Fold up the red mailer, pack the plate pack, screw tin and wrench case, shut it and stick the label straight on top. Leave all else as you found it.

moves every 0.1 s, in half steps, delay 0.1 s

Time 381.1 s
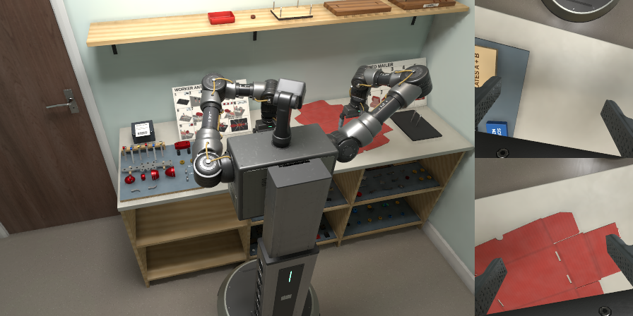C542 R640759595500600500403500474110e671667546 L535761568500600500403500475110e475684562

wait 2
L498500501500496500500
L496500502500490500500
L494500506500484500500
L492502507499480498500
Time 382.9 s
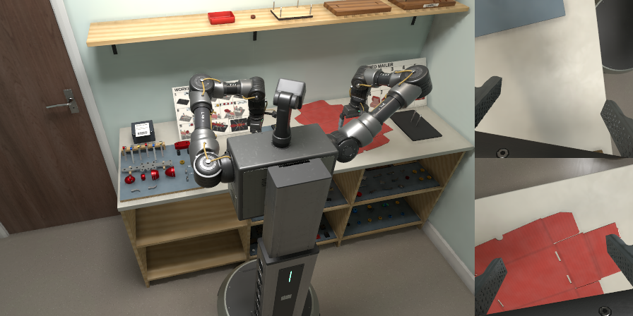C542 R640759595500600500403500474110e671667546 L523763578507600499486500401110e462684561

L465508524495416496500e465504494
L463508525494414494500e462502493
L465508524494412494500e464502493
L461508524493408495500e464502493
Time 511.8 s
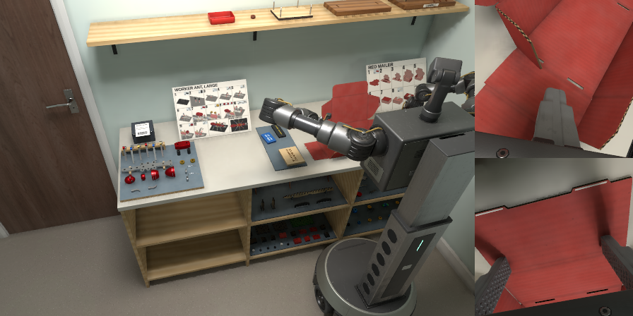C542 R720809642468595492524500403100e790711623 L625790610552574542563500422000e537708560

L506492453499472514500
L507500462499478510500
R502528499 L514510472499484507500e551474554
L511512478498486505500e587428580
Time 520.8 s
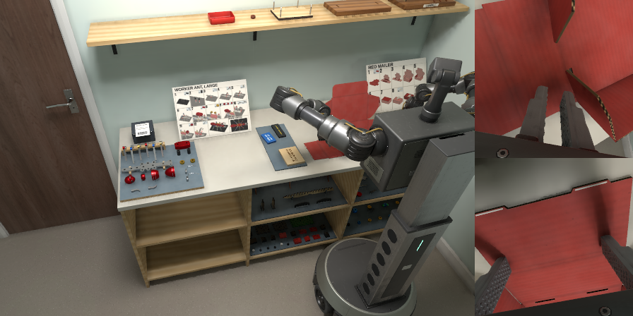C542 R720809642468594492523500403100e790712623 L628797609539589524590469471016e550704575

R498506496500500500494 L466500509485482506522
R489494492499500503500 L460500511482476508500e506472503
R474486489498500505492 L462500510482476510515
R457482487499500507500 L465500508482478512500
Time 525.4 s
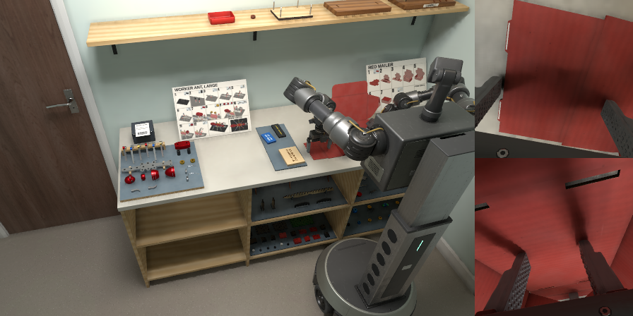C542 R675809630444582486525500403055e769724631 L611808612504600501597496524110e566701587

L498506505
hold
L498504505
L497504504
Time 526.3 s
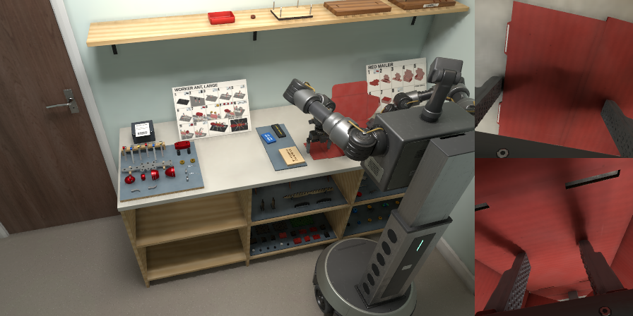C542 R675809630444582486525500403055e769724631 L611809613504600501597496524110e566703587

Le495506498
L499504503
L497506504
hold
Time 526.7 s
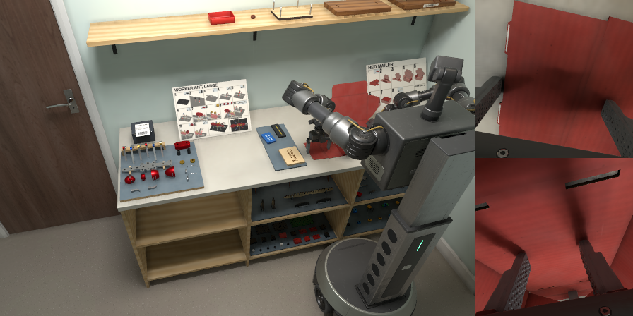C542 R675809630444582486525500403055e769723631 L611810612504600501597496524110e565705586

L497504504
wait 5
L500504504
L503504505
L504504507
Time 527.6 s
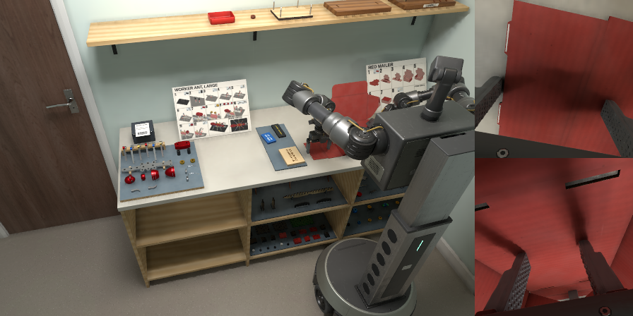C542 R675809630444582486525500403055e769723631 L611810612504600501597496524110e565705586

L504504507
L506504506
L506504506
L506504506
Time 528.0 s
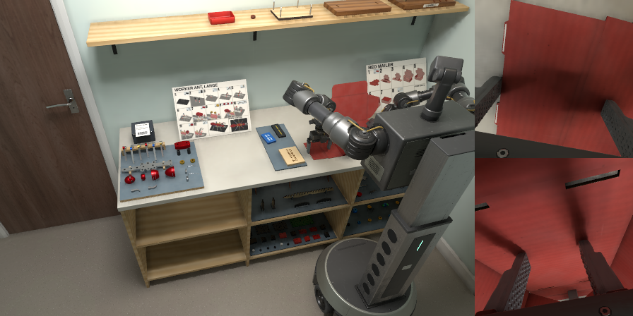C542 R675809630444582486525500403055e769723631 L611810613504600501597496525110e566705587

L508504507
L511504508
hold
hold
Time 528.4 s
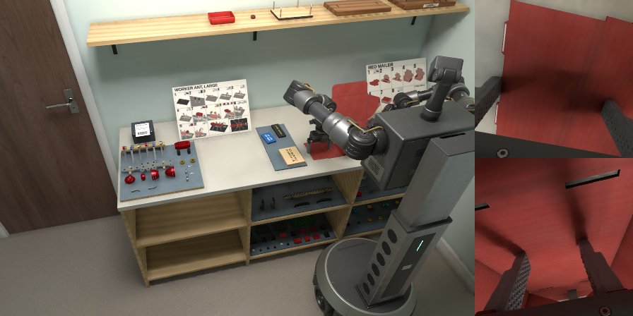C542 R675809630444582486525500403055e769723631 L611810613503600500597497525110e567705588

hold
L511502508
L511500508
L511496508
L511494508
L513494507
L513492507
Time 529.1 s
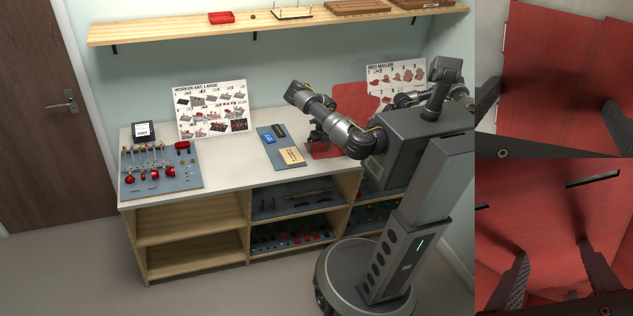C542 R675809630444582486525500403055e769723631 L611809613503600500597497525110e567705588

L513490507
L513488507
L513488507
L515488506
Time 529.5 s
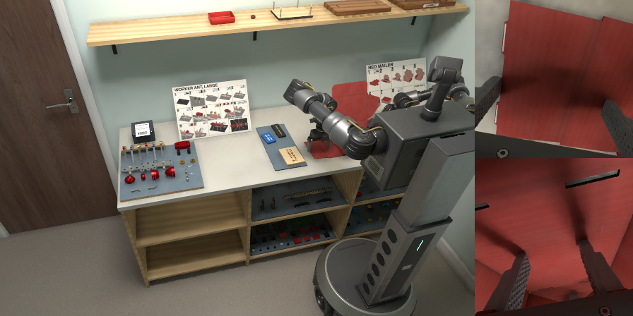C542 R675809630444582486525500403055e769723631 L611807613502600500597497525110e567703587

L515490506
L515490506
L516492507
L516492507
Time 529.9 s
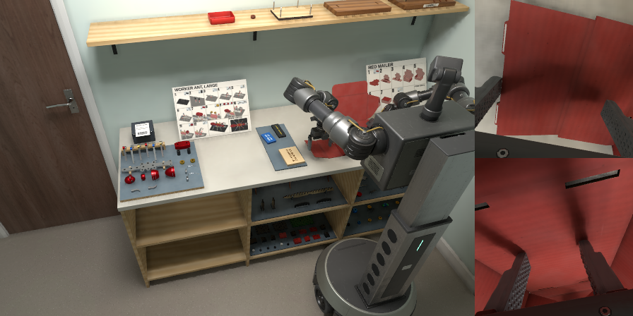C542 R675809630444582486525500403055e769723631 L612804613502600501597498524110e567701587

L516494507
L514496508
hold
hold
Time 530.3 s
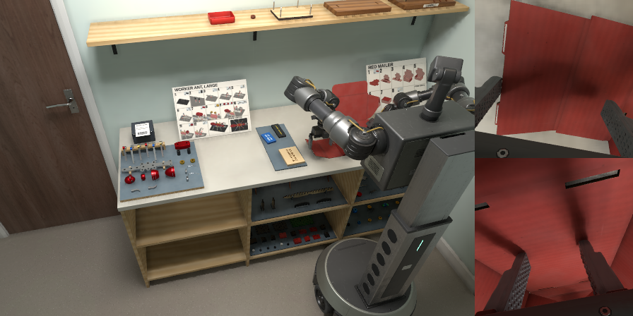C542 R675809630444582486525500403055e769723631 L613803613502600500597498524110e567700587

hold
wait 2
L514500508
L515496510
L516494509
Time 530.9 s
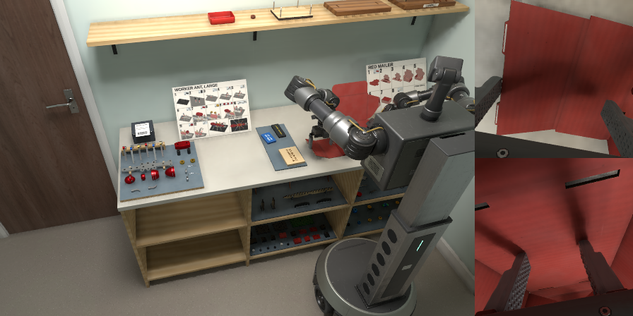C542 R675809630444582486525500403055e769723631 L613802613502600500597498525110e568699587

L518494508
L519494510
L519494510
L519496510
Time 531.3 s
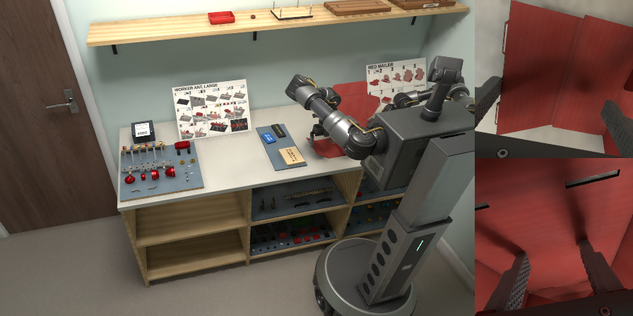C542 R675809630444582486525500403055e769723631 L614800613502600500597498525110e568698588

L519498510
L521496509
L521496509
L523496508
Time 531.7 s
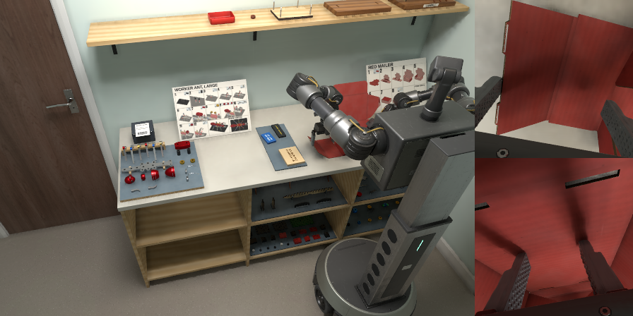C542 R675809630444582486525500403055e769723631 L616797614501600500597499525110e569697588

L521498509
L520500507
L518502508
hold
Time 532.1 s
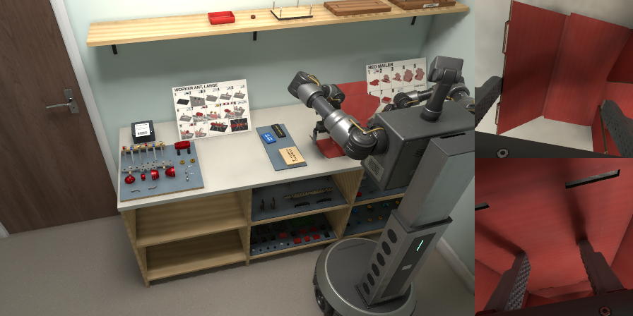C542 R675809630444582486525500403055e769723631 L618795614501600500597499525110e571695589

hold
hold
hold
hold
L503512505
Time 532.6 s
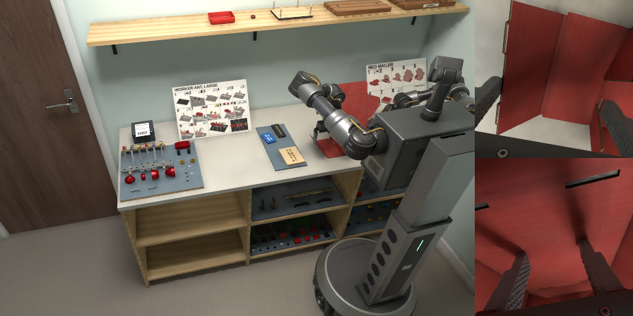C542 R675809630444582486525500403055e769723631 L618795614501600500597499525110e571695589

L497516504
L489520501
L484522500
L484522500
